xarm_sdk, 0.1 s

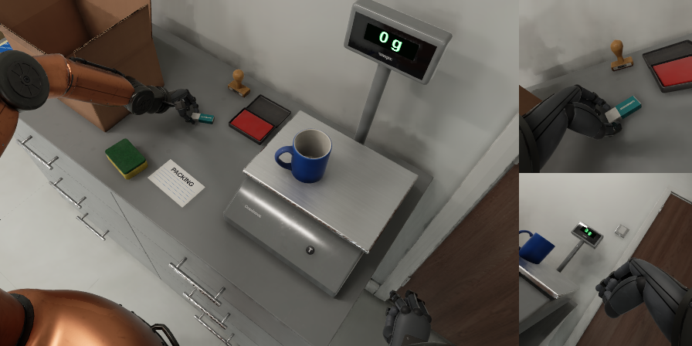R 472 -333 1034, 71 41 -58, 61 6 79, 0, tips 18 37 68, 15 40 105, 5 36 63, -8 33 56. L 663 316 864, 19 -38 -91, -89 -45 0, 16, tips 13 -20 105, 13 -60 105, 5 -37 63, -8 -34 56. Camera 174 -274 1705, 44 33 -83, 61 -79 1
right.set_servo_cartesian([472.4, -332.7, 1034.2, 126.1, -12.2, 111.4])
right.set_gripper_position(0)
right.move_thumb(17.7, 36.8, 67.6)
right.move_index(14.6, 40.2, 104.6)
right.move_middle(5.4, 36.5, 62.5)
right.move_ring(-8.4, 33.3, 56.0)
left.set_servo_cartesian([662.8, 316.4, 863.7, -179.9, -25.0, -63.1])
left.set_gripper_position(168)
left.move_thumb(13.0, -19.7, 104.6)
left.move_index(13.0, -59.7, 105.1)
left.move_middle(5.2, -36.7, 62.8)
left.move_ring(-8.3, -33.8, 55.8)

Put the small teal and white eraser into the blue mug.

right.move_thumb(18.1, 37.3, 68.3)
right.move_index(14.6, 39.7, 104.8)
right.move_middle(5.4, 36.2, 62.6)
right.move_ring(-8.4, 33.1, 56.4)
left.set_gripper_position(111)
left.move_thumb(13.0, -23.7, 104.6)
left.move_index(13.0, -55.7, 105.1)
left.move_middle(5.2, -36.8, 62.9)
left.move_ring(-8.5, -33.8, 56.2)
